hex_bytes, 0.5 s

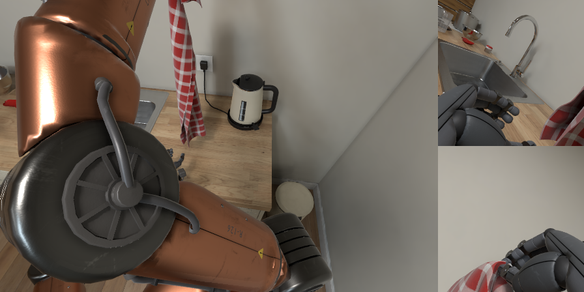R -81 67 556, -19 59 79, 48 -64 60, 0, tips 16 42 101, 17 52 106, 4 46 103, -11 45 102. L -160 628 451, 35 17 92, 93 0 -36, 35, tips 13 -15 105, 18 -63 106, 4 -63 105, -10 -64 102. Head -36 52. Camera 749, 0 79 61, 100 0 0

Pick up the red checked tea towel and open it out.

800800800800800800FFF80080080080080080080080080080080080086673597B800800800B0B8027CF80180081E7FD800826800800825800800800
